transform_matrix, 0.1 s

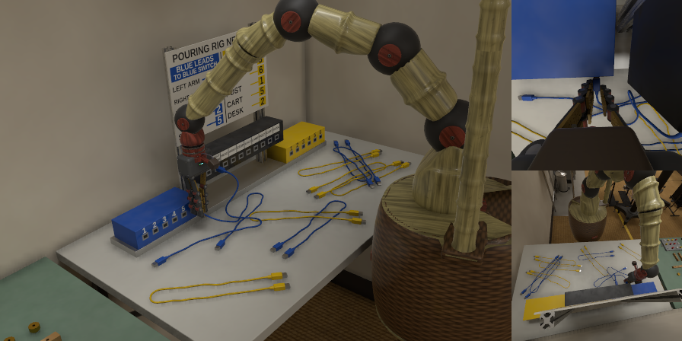R 705 49 67, -1 0 -100, -27 -96 0, 14. Base. Camera -66 1212 864, 40 -80 -44, -90 -42 -6
matrix: 0.964 -0.266 -0.005 0.705 -0.266 -0.964 0.000 0.049 -0.005 0.001 -1.000 0.067; gripper: 0.014
base: 0.000 0.000 0.000

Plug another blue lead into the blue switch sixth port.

matrix: 0.964 -0.267 -0.003 0.710 -0.267 -0.964 0.000 0.048 -0.003 0.001 -1.000 0.068; gripper: 0.008
